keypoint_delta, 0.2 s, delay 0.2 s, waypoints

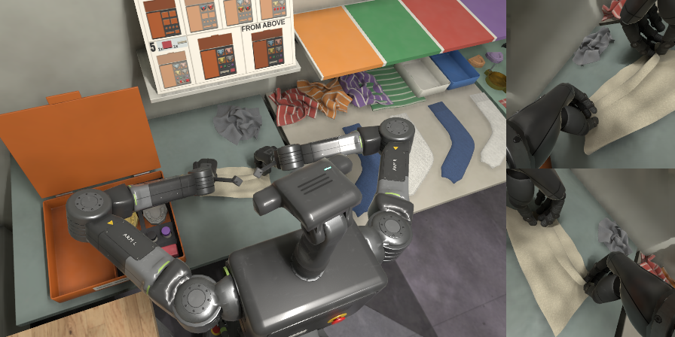R 108 1075 631, 4 100 -6, -54 7 84, 0, tips 15 40 123, 21 55 125, 4 55 125, -13 49 122, -28 52 109. L -69 1085 594, 0 100 3, 0 3 -100, 5, tips 15 -36 124, 21 -57 125, 4 -56 125, -12 -58 121, -27 -59 110. Base. Camera 1901, 6 86 51, 100 -7 0

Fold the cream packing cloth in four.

R502500499522499467469501548t500469502i500528501m500529501r499533501l500535500 L500501500500500495499500504t500500500i500498501m500497501r500500500l500500500 B499500500
